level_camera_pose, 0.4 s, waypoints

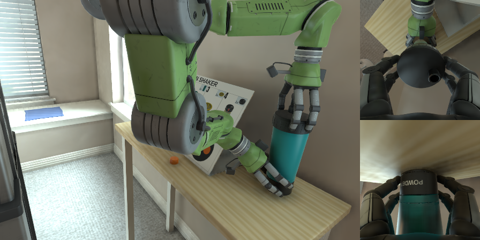R 313 391 585, 79 62 -6, 8 0 100, 69, tips 19 -45 147, 18 40 146, -18 39 147, -18 -43 147. L 312 198 581, 0 100 0, 9 0 100, 86, tips 19 54 147, 18 -49 147, -18 -49 147, -18 53 147. Base. Camera 420, 2 35 94, 100 -5 0
R578598396579562494508500600069t500500500i500500500m500500500r500500500 L578550395500600500509500600086t500500500i500500500m500500500r500500500 B500500500

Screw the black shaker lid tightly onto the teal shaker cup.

R578598396579561494508500600055t500513499i500477496m500478495r500527495 L578550396499600500585500552071t500494500i501513500m501513500r501483500
